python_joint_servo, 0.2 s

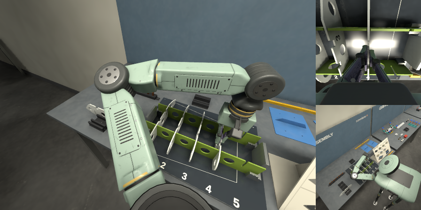R joints -44 108 69 129 63 95 102, 530 -143 62, 0 0 -100, -19 -98 0, 4. Torso joints 574. Base. Head 15 43. Camera 236 22 458, 70 19 -69, 26 -97 0
arm.servo_j([-0.773, 1.878, 1.203, 2.246, 1.099, 1.651, 1.785])
arm.gripper.move(0.004)
torso.move(0.574)
base.move(0.000, 0.000, 0.000)
head.move(0.265, 0.756)

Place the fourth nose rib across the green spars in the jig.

arm.servo_j([-0.774, 1.877, 1.205, 2.246, 1.102, 1.651, 1.787])
arm.gripper.move(0.023)
